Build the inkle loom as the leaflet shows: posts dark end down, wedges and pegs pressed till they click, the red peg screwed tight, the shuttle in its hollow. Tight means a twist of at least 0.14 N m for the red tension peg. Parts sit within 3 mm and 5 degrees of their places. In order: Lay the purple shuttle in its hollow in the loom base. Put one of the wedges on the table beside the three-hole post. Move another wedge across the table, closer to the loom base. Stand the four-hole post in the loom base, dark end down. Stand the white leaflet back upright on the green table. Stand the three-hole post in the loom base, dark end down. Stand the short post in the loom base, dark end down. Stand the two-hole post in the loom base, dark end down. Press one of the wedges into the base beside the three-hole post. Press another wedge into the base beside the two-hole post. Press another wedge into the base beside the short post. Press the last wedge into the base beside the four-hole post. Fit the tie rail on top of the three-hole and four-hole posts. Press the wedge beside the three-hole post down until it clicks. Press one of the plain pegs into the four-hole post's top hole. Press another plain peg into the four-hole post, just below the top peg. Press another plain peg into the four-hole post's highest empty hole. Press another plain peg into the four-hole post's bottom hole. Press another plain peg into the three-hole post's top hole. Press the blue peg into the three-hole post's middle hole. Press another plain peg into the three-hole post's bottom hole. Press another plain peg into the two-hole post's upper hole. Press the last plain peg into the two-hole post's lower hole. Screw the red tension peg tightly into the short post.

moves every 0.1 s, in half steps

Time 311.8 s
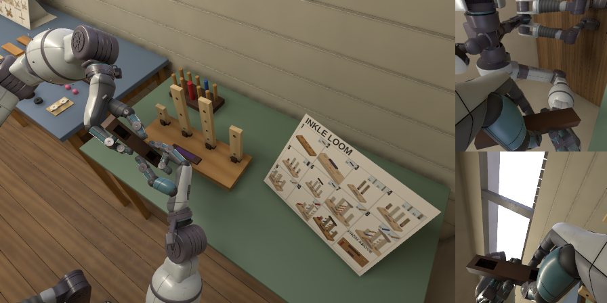C553 R446636349424465554564473572015t521533653i523581655m509556579e434741226 L438625351574543448566473570014t522467653i524419655m509447589e319632426

Rt506528492 Lt502472491m500500496
Lm500500496
hold
Rt503516496i502485496 Lm500500496
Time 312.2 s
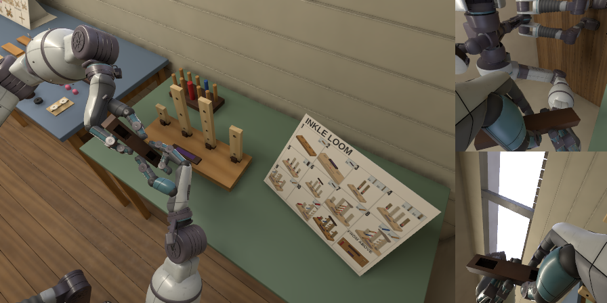C553 R446635349424465554564473572015t521533653i523581655m509556579e434741226 L438625351574543448566473570014t521467653i523419655m509446584e319632426

Rt500501500i500498500
Rt500499500i500501500 Lm500500497
Lm500499498
Rt500500499i500500499
Rt500499500i500501500 Lt503472491m500498498
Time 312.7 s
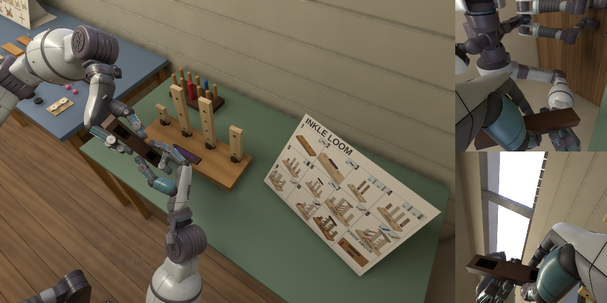C553 R446635349424465554564473572018t521531653i523583655m509556579e434741226 L438625351574543448566473570014t521467653i523419655m509445580e319632426

Rt500496500i499504500
Rt501492500i499509500m500499506
Rt501490500i499511500m500498509
Rm500498509
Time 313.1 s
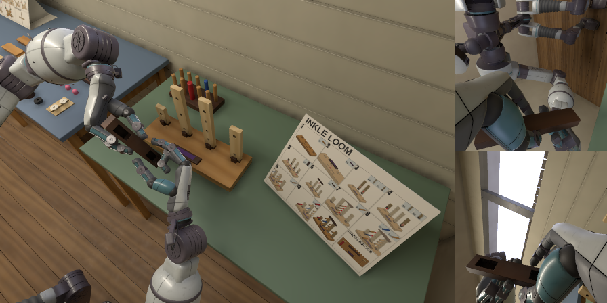C553 R446635349424465554564473572028t521524653i522591655m509555584e434741226 L438625351574543448566473570015t521467653i523419655m509444578e319632426

Rt500497500m500500507
Rm500500505
Rm500500504
hold
hold
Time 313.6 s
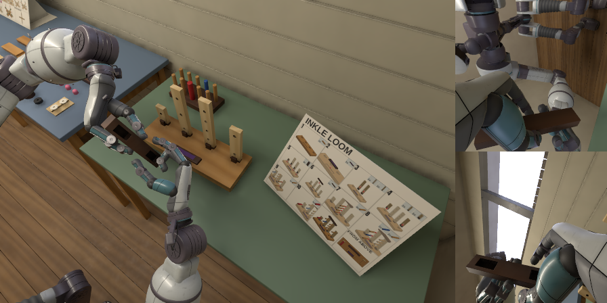C553 R446635349424465554564473572033t522521653i522595655m509554592e434741226 L438625351574543448566472570015t521467653i523419655m509444578e319632426

hold
R514506491
R527512481
R544520469
R550524458502498499500
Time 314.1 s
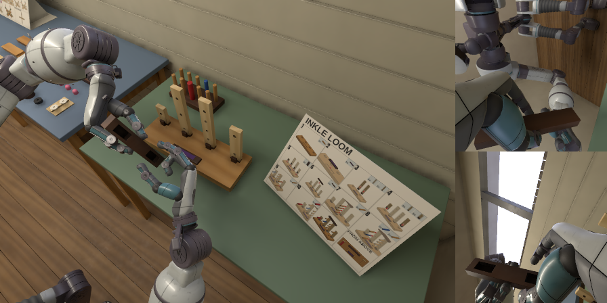C553 R450637346424465554564473572033t522521653i522595655m509554592e434742224 L438625351574543448566472570015t521467653i523419655m509444578e319632426

R548524441
R540516431
R530506433
R523496442
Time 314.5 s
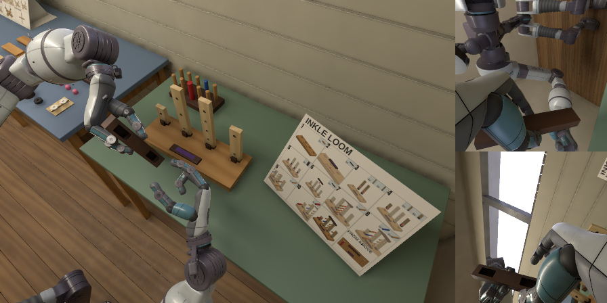C553 R459641334423465554563473572033t521521653i522595655m509554592e431743217 L438625351574543448566472570015t521467653i523419655m509444578e319632426

R516492458500500500500
R512492470
R505496485
hold
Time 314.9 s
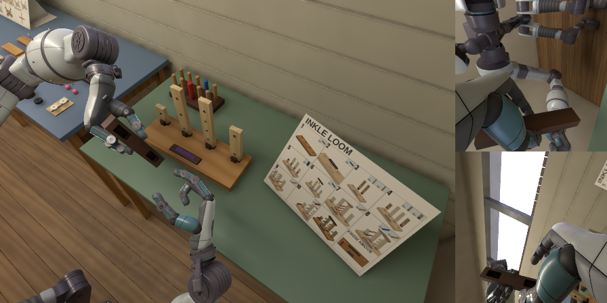C553 R462640327423465554563473572033t521521653i522595655m509554592e431742213 L438625351574543448566472570015t521467653i523419655m509444578e319632426

hold
hold
L497500510499492503500
L494500519499484503500
L491502533497476503500
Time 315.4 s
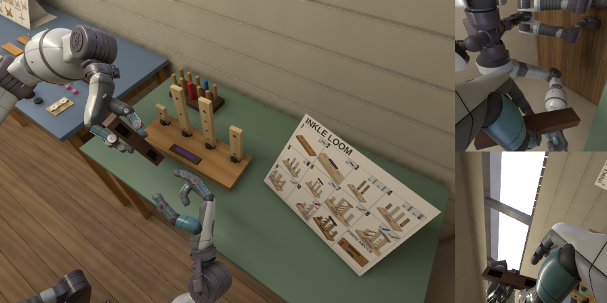C553 R462640327423465554563473572033t521521653i522595655m509554592e431742213 L438625353576544452562474574015t521467653i523419655m509444578e317632427

L488502541497470503500e443494502
R500500500 L487502550496464506500e428486501
L487502550496462506500
L487502550496460506500
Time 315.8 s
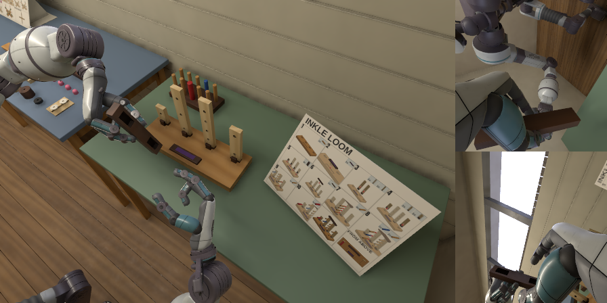C553 R461640327423465554563473572033t521521653i522595655m509554592e431742213 L436626363583546469544478587015t521467653i523419655m509444578e304630427

L489502551496460506500
L489502551496460506500
L489502549496460506500e444488493
L490502548496460506500e448482492
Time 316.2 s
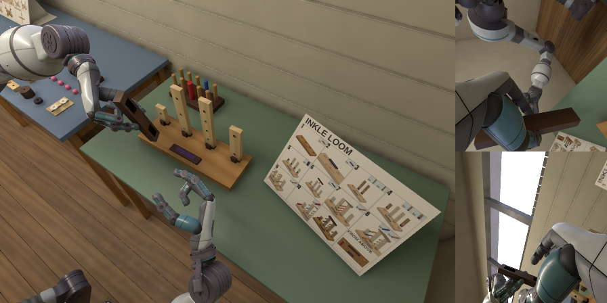C553 R462640327423465554563473572033t521521653i522595655m509554592e431742213 L434627374587549492520482596015t521467653i523419655m509444578e293629426

L492502548493460505500e450484491
L496502546491460505500
L498502546489462506500
L500500545488462507500
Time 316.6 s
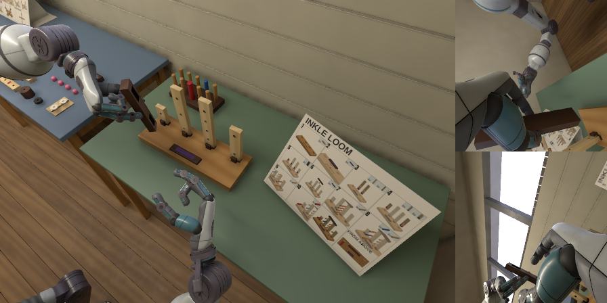C553 R461640327423465554563473572033t521521653i522595655m509554592e431742213 L433627383585552510496486599015t521467653i523419655m509444578e284626424

L502502540486462507500
L505500537483464506500
L508500533481466505500e490486495
L511500530480466503500e494484496
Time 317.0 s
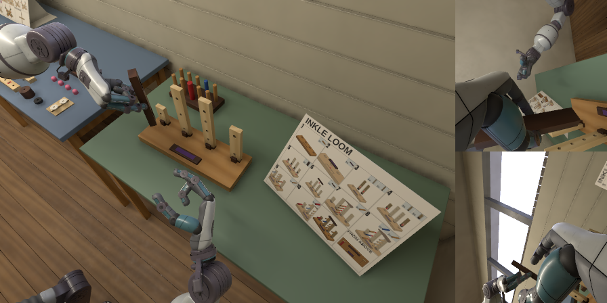C553 R461640327423465554563473572033t521521653i522595655m509554592e431742213 L434628392576559526469498595015t521467653i523419655m509444578e281624424

L512500526478466504500e497486497
L515500522476468505500e502490499
L517498522474470504500e506490500
L517498517473470502500e506492500
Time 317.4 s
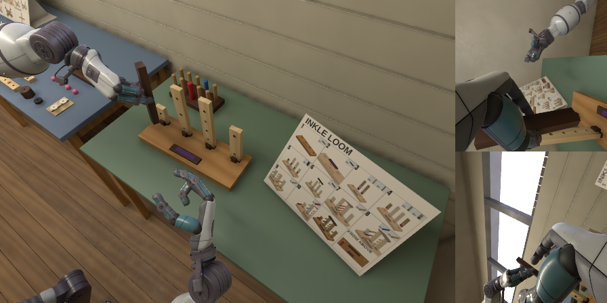C553 R462640327423465554563473572033t521521653i522595655m509554592e431742213 L436628398567567532448511585015t521467653i523419655m509444578e282622423

L516500515473470502500e506492500
L516500513471472502500e504494500
L518498513470472500500e508488499
L518498513470472500500
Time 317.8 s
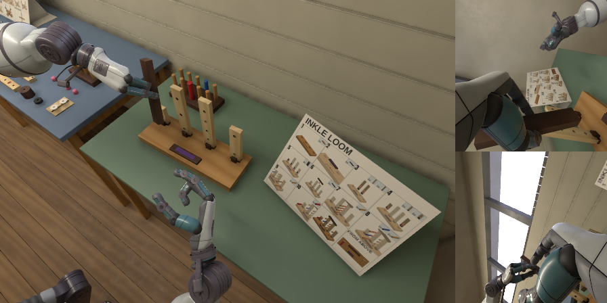C553 R462640327423465554563473572033t521521653i522595655m509554592e431742213 L439629401559574530432526569015t521467653i523419655m509444578e283620423

L519498510470472500500
L517500511471474502500
L517500511471474502500
L516500513470472500500
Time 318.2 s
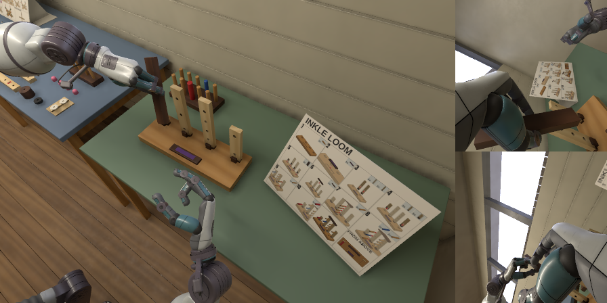C553 R462640327423465554563473572033t521521653i522595655m509554592e431742213 L442629402554580526422536551015t521467653i523419655m509444578e285619424

L515498511470472500500
L515498511470472500500
L517498511471472502500
L518500513471472502500e511486500
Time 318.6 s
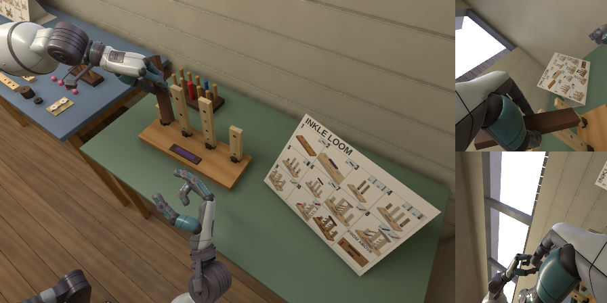C553 R461640327423465554563473572033t521521653i522595655m509554592e431742213 L446629405548586517413544523015t521467653i523419655m509444578e288618424

L516500513470472500500e513488500
L515500511472472500500
L515500511471472502500t504472491
L516500513471472502500
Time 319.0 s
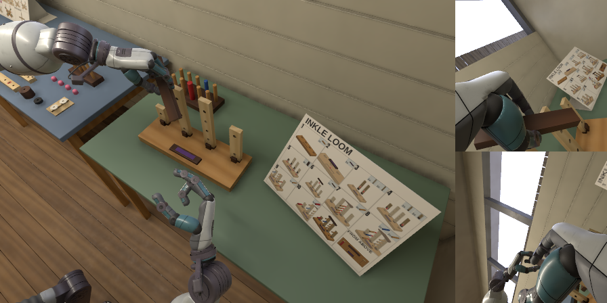C553 R461640327423465554563473572033t521521653i522595655m509554592e431742213 L449629407544589507410544497015t521467653i523419655m509444578e291616424

L516500513471472502500
L516500513470472500500
L515500511470474500500
L516500513471474502500
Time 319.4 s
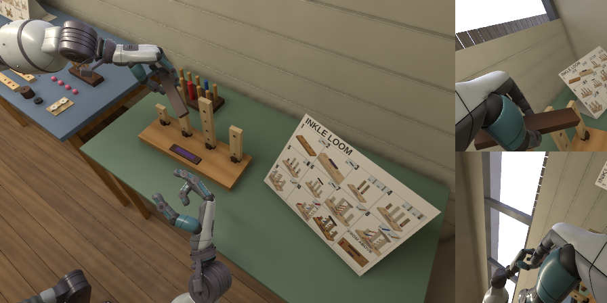C553 R462640327423465554563473572033t521521653i522595655m509554592e431742213 L451629409543590498413541473015t522467653i523419655m509444578e295616425

L516502513473472502500e517490500
L516500513473472502500
L516502513471472502500
L516500515471472502500
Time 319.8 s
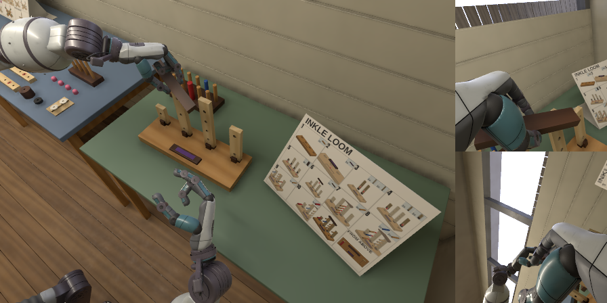C553 R461640327423465554563473572033t521521653i522595655m509554592e431742213 L455630411543589486420530447015t522467653i523419655m509444578e299614425

L518502515471472502500
L518502515471472502500
L518502515471472502500
L518504515471472502500e525492499
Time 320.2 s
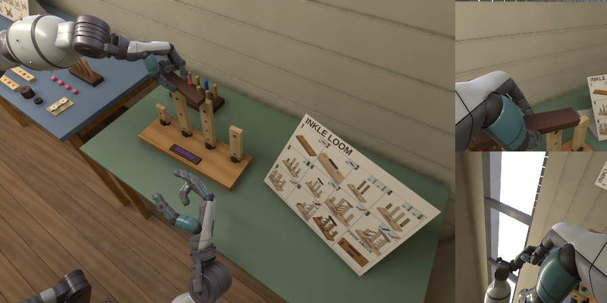C553 R462640327423465554563473572033t521521653i522595655m509554592e431742213 L459630414545586476432515428015t522467653i523419655m509444578e304614425

L518506515473474502500e521490499
L516518513477478500500
L513528512483484500500
L507536508490490502500
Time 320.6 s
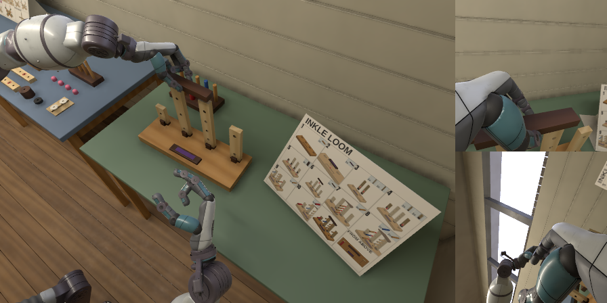C553 R462640327423465554563473572033t521521653i522595655m509554592e431742213 L462633416549582469444502417015t522467653i523419655m509444578e308614425

L503532503
L499520498
hold
hold
